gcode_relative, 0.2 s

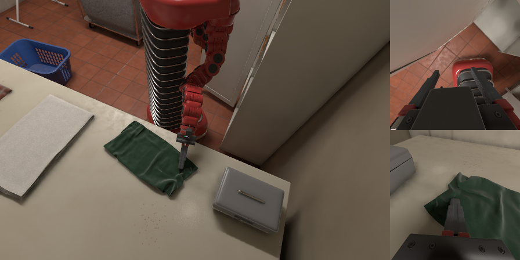R -287 -739 920, -43 -71 -55, -85 53 -2, 0. L 407 169 697, 0 0 -100, 0 -100 0, 80. Camera -451 -1032 1750, 29 45 -84, 92 -38 12

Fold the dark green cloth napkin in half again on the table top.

T1 G91 G1 X0.6 Y0.5 Z-2.1 A0.0 B0.0 C0.0 S1.5
